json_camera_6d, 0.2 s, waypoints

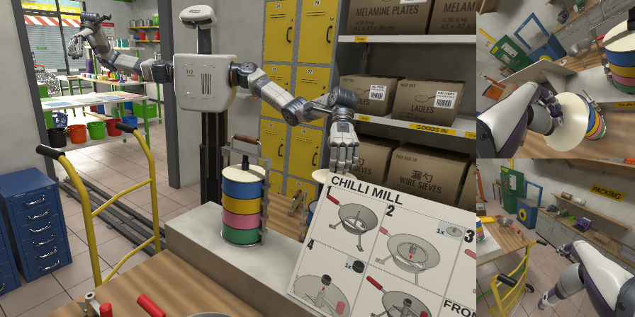R -615 -419 1258, 29 96 5, -26 13 -96, 96, tips 15 -12 123, 21 106 124, 4 106 125, -13 107 122, -28 104 102. L 279 30 885, -5 97 24, 18 -23 96, 14, tips 15 -32 124, 21 -60 126, 4 -63 125, -13 -56 122, -28 -58 109. Base. Camera 638, 2 -94 -34
{"right": {"position": [-0.615, -0.419, 1.258], "rotation": [0.921, -0.259, -0.291, -0.264, 0.133, -0.955], "gripper": 0.096, "thumb": [0.015, -0.012, 0.123], "index": [0.021, 0.106, 0.124], "middle": [0.004, 0.106, 0.125], "ring": [-0.013, 0.107, 0.122], "little": [-0.028, 0.104, 0.102]}, "left": {"position": [0.279, 0.030, 0.885], "rotation": [-0.983, -0.088, 0.163, 0.179, -0.230, 0.956], "gripper": 0.014, "thumb": [0.015, -0.032, 0.124], "index": [0.021, -0.060, 0.126], "middle": [0.004, -0.063, 0.125], "ring": [-0.013, -0.056, 0.122], "little": [-0.028, -0.058, 0.109]}, "base": [0.000, 0.000, 0.000]}

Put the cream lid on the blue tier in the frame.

{"right": {"position": [-0.615, -0.419, 1.258], "rotation": [0.921, -0.261, -0.291, -0.264, 0.133, -0.955], "gripper": 0.096, "thumb": [0.015, -0.012, 0.123], "index": [0.021, 0.106, 0.124], "middle": [0.004, 0.106, 0.125], "ring": [-0.013, 0.107, 0.122], "little": [-0.028, 0.104, 0.102]}, "left": {"position": [0.271, 0.045, 0.851], "rotation": [-0.983, -0.082, 0.166, 0.180, -0.224, 0.958], "gripper": 0.000, "thumb": [0.017, -0.046, 0.120], "index": [0.021, -0.051, 0.123], "middle": [0.004, -0.059, 0.123], "ring": [-0.013, -0.056, 0.122], "little": [-0.027, -0.059, 0.109]}, "base": [0.000, 0.000, 0.000]}
